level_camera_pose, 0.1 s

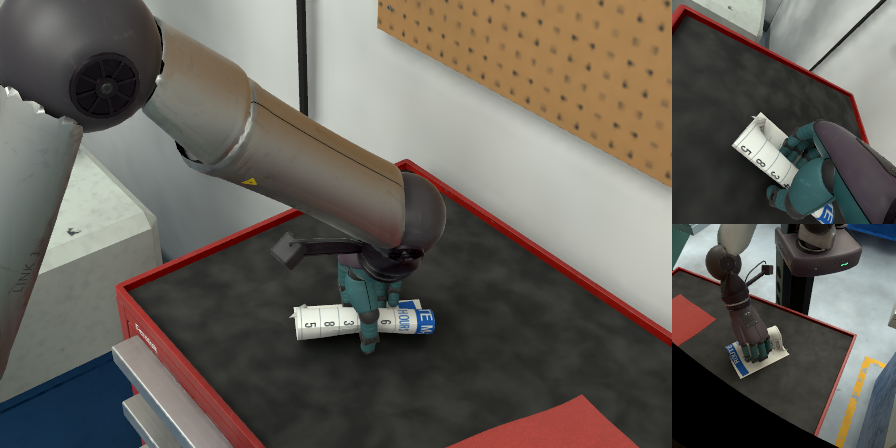R 38 703 737, 5 99 -11, -20 12 97, 39, tips 15 21 124, 21 75 124, 5 75 125, -13 73 122, -27 75 110. Camera 720, 1 60 80, 100 -1 0
R509676434505599489480512597039t500500500i500500500m500500500r500500500l500500500

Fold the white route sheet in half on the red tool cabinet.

R509676433505599488480513597050t500495500i500509501m500507500r500504500l500505500
